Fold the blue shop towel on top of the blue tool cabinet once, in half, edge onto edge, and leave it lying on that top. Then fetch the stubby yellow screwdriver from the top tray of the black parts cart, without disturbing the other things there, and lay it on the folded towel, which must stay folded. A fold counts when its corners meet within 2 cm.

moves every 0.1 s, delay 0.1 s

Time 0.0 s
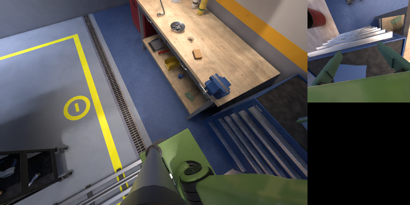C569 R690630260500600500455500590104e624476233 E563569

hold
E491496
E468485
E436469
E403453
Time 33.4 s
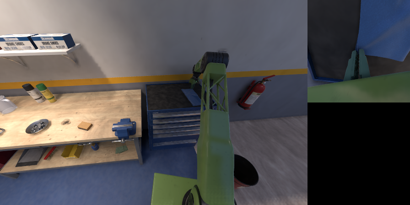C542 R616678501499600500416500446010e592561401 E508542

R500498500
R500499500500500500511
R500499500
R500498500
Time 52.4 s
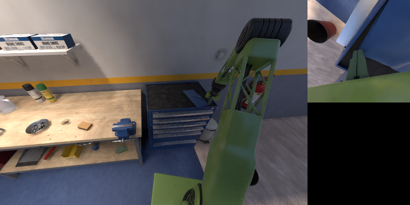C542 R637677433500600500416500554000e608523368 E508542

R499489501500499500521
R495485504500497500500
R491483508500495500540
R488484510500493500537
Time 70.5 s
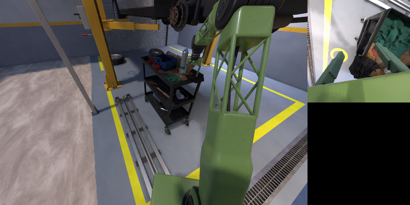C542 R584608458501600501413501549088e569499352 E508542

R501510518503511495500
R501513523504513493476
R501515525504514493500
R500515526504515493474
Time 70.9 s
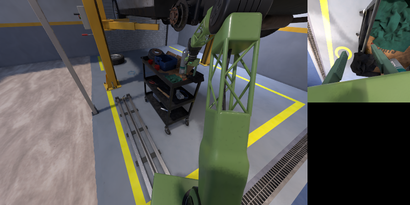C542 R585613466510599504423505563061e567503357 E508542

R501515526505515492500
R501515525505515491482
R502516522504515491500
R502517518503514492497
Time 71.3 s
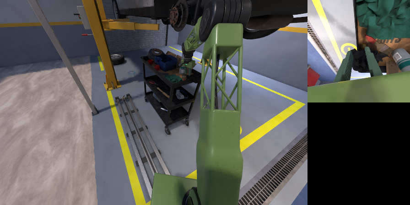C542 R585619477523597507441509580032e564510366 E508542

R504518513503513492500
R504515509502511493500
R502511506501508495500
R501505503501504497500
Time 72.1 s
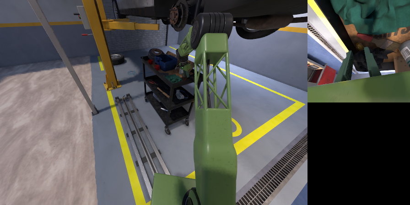C542 R587627483536593504460512591031e560519376 E508542

hold
R501504501
R503507501
R505511501
R506513502
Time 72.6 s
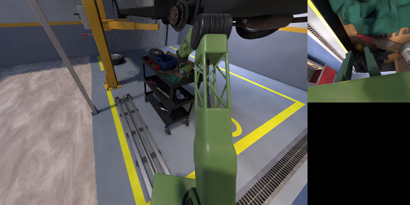C542 R588629483536593504460511591031e560520377 E508542

R505515502
R504514502
R503510502
R503507501
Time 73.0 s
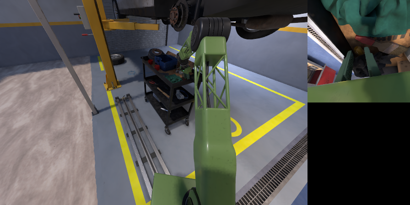C542 R590636484536593504460511591031e562523379 E508542

R502503500
hold
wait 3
R501501501
R504501502
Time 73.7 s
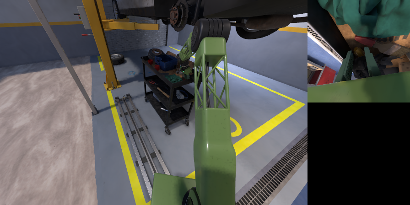C542 R591637485536593504460511591031e562524380 E508542

R504503502500501501500
R503504501499501502500
R502504501498500503500
R502505502499500504500
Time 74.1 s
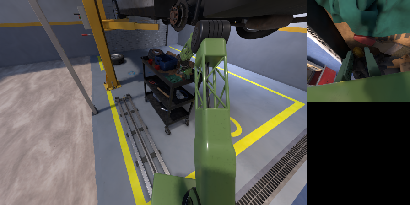C542 R592638485535594503460512591031e563525381 E508542

R502506502499500505500
R501506501498499506500
R500505501498499507500
R499504501499500509500
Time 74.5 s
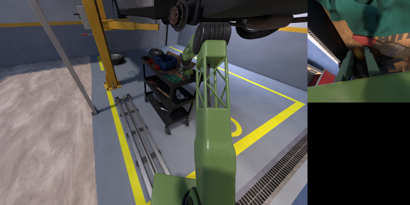C542 R593640486528596501459511591031e566527383 E508542

R499502501499500507500
hold
hold
hold
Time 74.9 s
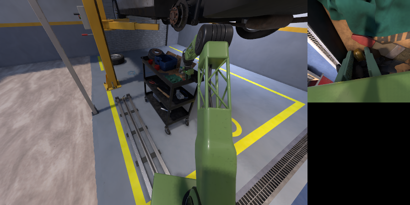C542 R592641486519598499458509590031e569528383 E508542

hold
hold
hold
R501501499
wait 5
R500500500500500500491
hold
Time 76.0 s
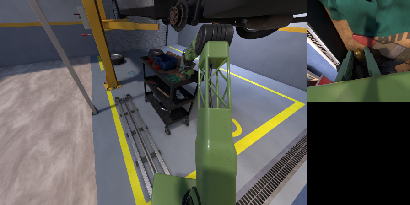C542 R592641486519598500458509590031e569528383 E508542

hold
hold
R500500500500500500490
R500500500500500500490
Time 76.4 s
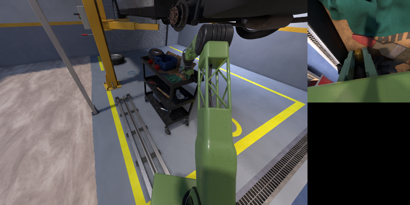C542 R592641486519598500458509590023e569528383 E508542

R500500500500500500490
hold
hold
hold
R499499500499500502500
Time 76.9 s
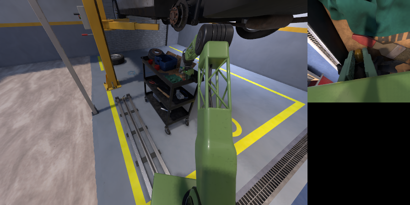C542 R592641486519598500458509590022e569528383 E508542

R498497500498500506500
R497494500497500510500
R495492499496499513500
R493491498495499514500
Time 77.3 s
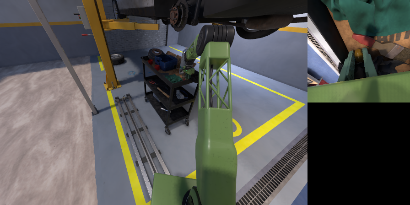C542 R591640486511599497457507590022e572529384 E508542

R491492496496500511500
R488493494498500506500
R486493492
R485493492
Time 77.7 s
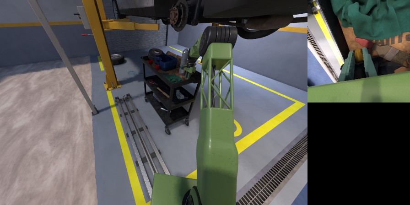C542 R587637484495600492455505589022e575529384 E508542

R484492492
R484491492
R485487492
R486485492
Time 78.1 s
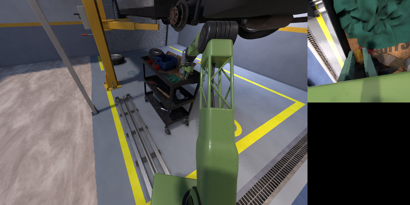C542 R580633481495600492455505589022e571525380 E508542

R489488494
R493493497
hold
hold
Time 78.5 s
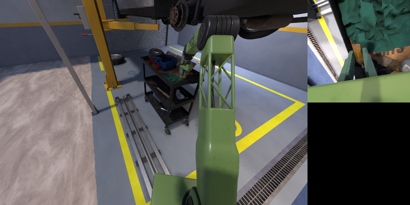C542 R575628478495600491455505589022e568521377 E508542

R500500500
R500499500
hold
hold
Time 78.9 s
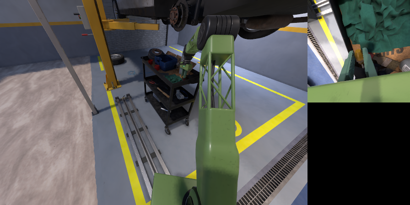C542 R575628478495600491455505589022e568521377 E508542

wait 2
R498497499
R495494498
R493487494
R492481490500499500500
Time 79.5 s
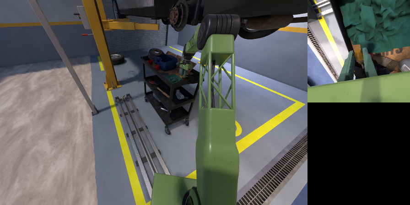C542 R574626478495600492455505589022e567520376 E508542

R495476484501496500500
R499475479501493500500
R505475472502489500500
R511478467502485499500
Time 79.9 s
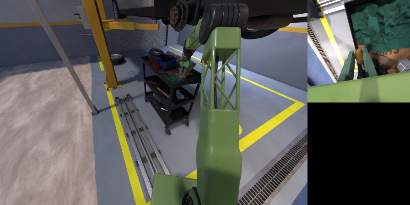C542 R572617471496600493450504587022e566512368 E508542

R514480464503483499500
R515482463503483499500
R514480462502483499500
R512479463502482499500
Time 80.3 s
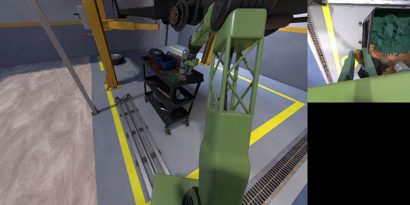C542 R578608455498600497430501572022e567499352 E508542

R510477463502483499500
R506473463501485500500
R500468463500487500500
R497465463500487500500
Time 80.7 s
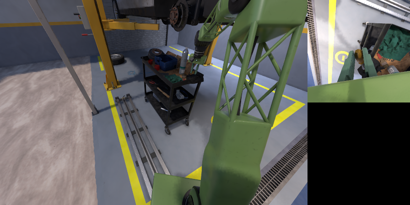C542 R582597439499600500414500551022e567488334 E508542

R495463463500487500500
R495463464500488500500
R495463464499488500500
R495464465499488500500
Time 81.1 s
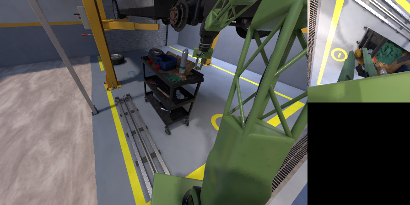C542 R580581422500600501406499534022e565478314 E508542

R495468469499490500500
R496473473499491500500
R498481481499493500500
R498488488500496500500
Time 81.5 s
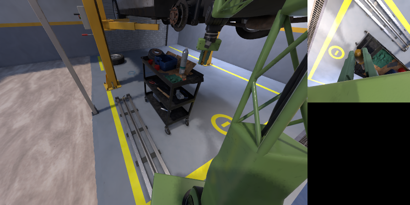C542 R578567408500600500402500518022e562473298 E508542

R499495496
hold
hold
hold
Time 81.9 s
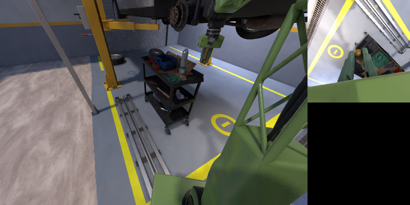C542 R578564405500600500401500514022e562472294 E508542

hold
B500499498
B500499494
B499500490
B499500487
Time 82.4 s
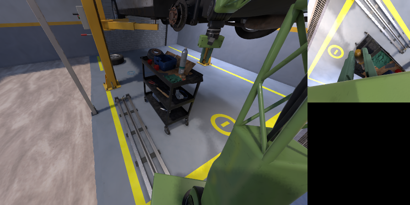C542 R578564405500600500401500514022e562472294 E508542

B499499483
B499499479
B499499476
B498499472
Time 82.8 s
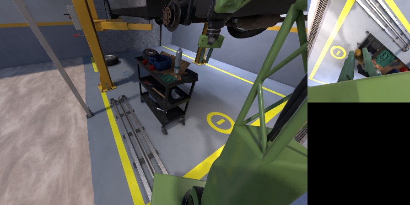C542 R578564405500600500401500514022e562472294 E508542

B498498468
B498497465
B496498461
B496497458
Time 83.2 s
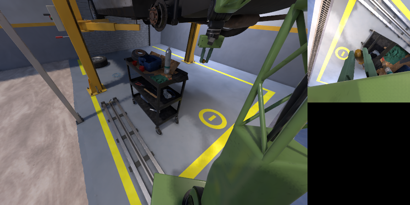C542 R578564405500600500401500514022e562472294 E508542

B496495455
B495495451
B495494448
B494492445
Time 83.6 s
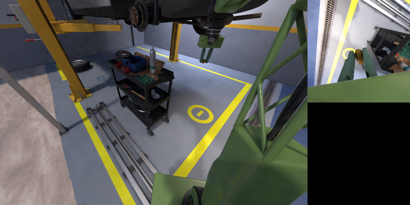C542 R578564405500600500401500514022e562472294 E508542

B493491442
R500499499 B493490440
B493488437
B493486434
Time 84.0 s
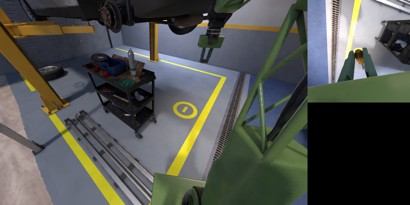C542 R578564405500600500401500514022e562472294 E508542

B493485432
B493483430
B493481427
B493479425
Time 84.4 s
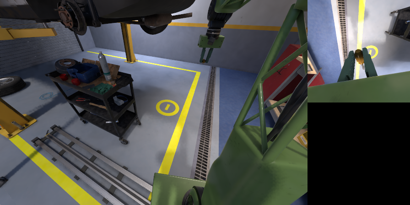C542 R578564405500600500401500514022e562472294 E508542

B495477424
B496476422
B497474421
B499472419
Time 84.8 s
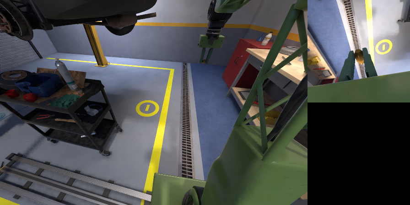C542 R578564405499600500401500514022e562472294 E508542

B500471418
B503471417
B505470416
B506469415
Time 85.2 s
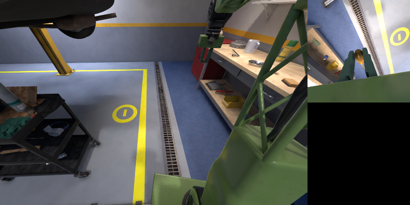C542 R578564405499600500401499514022e562472294 E508542

B508469415
B511470415
B513471415
B514472414
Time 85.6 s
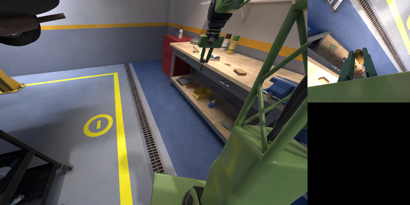C542 R578564405499600500401499514022e562472294 E508542

B517473414
B518474415
B519476416
B520479416
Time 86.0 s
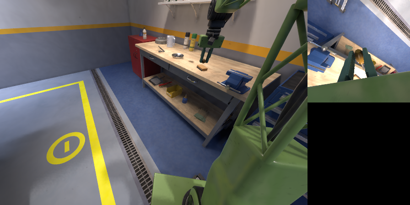C542 R578564405499600500401499514022e562472294 E508542

B520480417
B521482418
B521485420
B521487421
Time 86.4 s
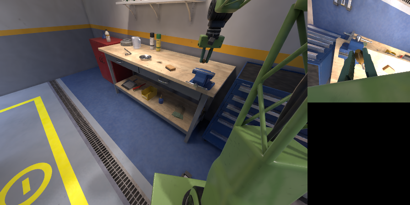C542 R578564405499600500401499514022e562472294 E508542

B520489422
B519491424
B518493426
B517494428
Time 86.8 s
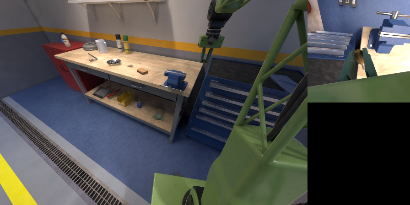C542 R578564405499600500401499514022e562472294 E508542

B516496430
B514497432
B513498435
B512499437
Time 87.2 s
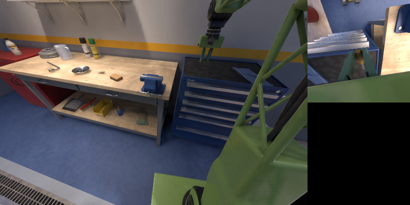C542 R578564405500600500401500514022e562472294 E508542

B510499440
B508500442
B507500446
B506501449
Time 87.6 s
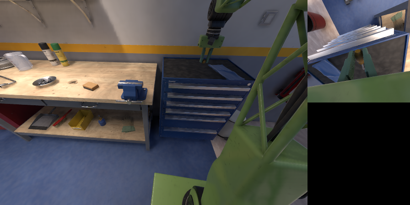C542 R578564405500600500401500514022e562472294 E508542

B505501452
B505500455
B504501458
B503501462
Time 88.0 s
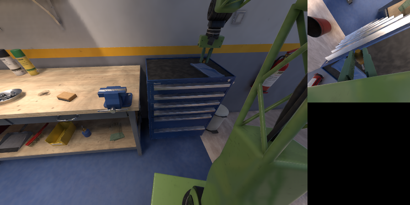C542 R578564405500600500401500514022e561472294 E508542

B502500465
B501500469
B501501473
B501501476
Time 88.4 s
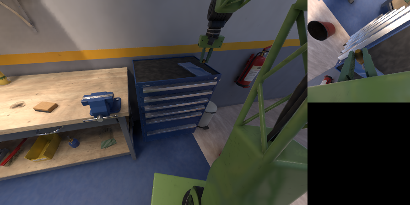C542 R578564405500600500401500514022e562472294 E508542

B501500479
B500500483
B500500488
B500500492
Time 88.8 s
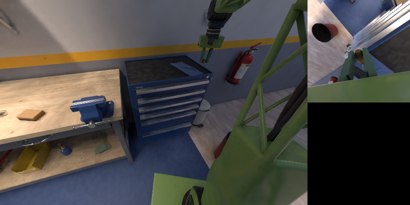C542 R578564405500600500401500514022e562472294 E508542

B500500495
hold
hold
hold
